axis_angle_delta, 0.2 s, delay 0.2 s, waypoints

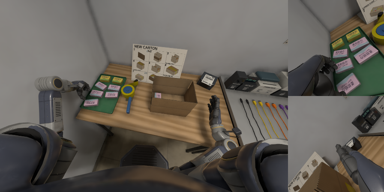R 408 -325 933, 73 68 0, 68 -73 0, 29, tips 55 104 75, 26 143 96, 5 153 102, -18 145 97, -40 123 85. L 447 412 912, -6 0 -100, -99 -9 6, 62, tips 15 -8 124, 21 -85 125, 4 -85 126, -13 -86 122, -28 -88 109. Base. Head 3 56. Camera 103 6 1436, 56 3 -83, 6 -100 0

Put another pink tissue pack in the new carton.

right position: 0.0 -0.1 0.0; rotation: 0.43 0.79 -0.44 0.2; gripper: 2.9; thumb: 0.0 0.0 0.0; index: 0.0 0.0 0.1; middle: 0.0 0.0 0.0; ring: 0.0 0.0 0.0; little: 0.0 0.0 -0.1
left position: -0.1 1.8 -5.8; rotation: 0.00 -0.10 1.00 4.5; gripper: 6.3; thumb: 0.0 0.1 0.0; index: 0.0 0.0 0.0; middle: 0.0 0.0 -0.1; ring: 0.0 0.0 0.0; little: 0.0 0.0 0.0
base: 0.0 0.0 0.0
head: 0.6 -0.7
